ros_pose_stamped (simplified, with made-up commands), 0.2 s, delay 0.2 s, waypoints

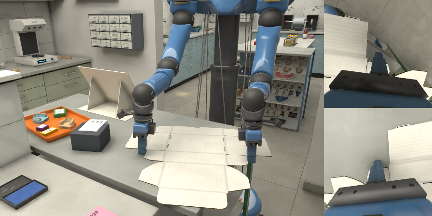R 719 -235 13, 4 -5 -100, -99 -13 -3, 0. L 667 158 5, 3 6 -100, 99 13 4, 0. Base. Camera 1575 103 526, -90 -27 -35, -28 96 -2
right_pose: {position: {x: 0.7192, y: -0.2347, z: 0.0130}, orientation: {x: 0.751, y: -0.659, z: 0.032, w: 0.008}}
right_gripper: {position: 0.0000}
left_pose: {position: {x: 0.6668, y: 0.1582, z: 0.0051}, orientation: {x: -0.659, y: -0.752, z: -0.031, w: 0.007}}
left_gripper: {position: 0.0000}
base: {forward: 0.0000, left: 0.0000, turn_left: 0.000}

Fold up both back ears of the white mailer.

right_pose: {position: {x: 0.7184, y: -0.2258, z: 0.0129}, orientation: {x: 0.752, y: -0.658, z: 0.024, w: -0.001}}
right_gripper: {position: 0.0004}
left_pose: {position: {x: 0.6681, y: 0.1549, z: 0.0043}, orientation: {x: -0.660, y: -0.751, z: -0.028, w: 0.004}}
left_gripper: {position: 0.0012}
base: {forward: -0.0001, left: 0.0000, turn_left: 0.000}
